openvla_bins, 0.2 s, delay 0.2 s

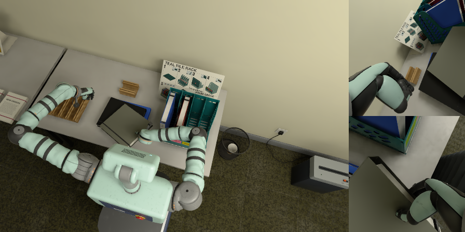R -230 115 1462, -68 -31 66, 34 68 66, 27, tips 13 23 104, 17 63 105, 2 62 106. L -482 -103 1367, -5 43 90, -72 61 -33, 0, tips 18 -37 67, 15 -40 104, 6 -37 62. Base. Camera 1523, 5 -43 -90

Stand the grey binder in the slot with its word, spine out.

134 121 106 113 143 126 37 127 128 128 128 128 128 129 127 128 128 128 128 128 128 128 0 128 128 128 128 128 128 128 128 128 128 128 128
